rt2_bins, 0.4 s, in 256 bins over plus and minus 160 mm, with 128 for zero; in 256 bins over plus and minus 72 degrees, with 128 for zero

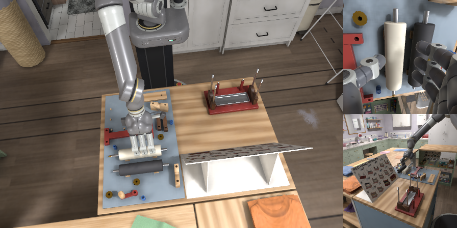R 667 -91 105, 25 2 -97, 97 -1 25, 51, tips 0 -38 176, 30 35 178, 0 36 178, -30 36 178. Base. Camera 1158 -5 1055, -54 4 -84, 13 99 -4

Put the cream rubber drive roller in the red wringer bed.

0 130 110 120 127 127 127 169 128 128 128 128 128 128 128 128 128 128 128 128 128 128 128
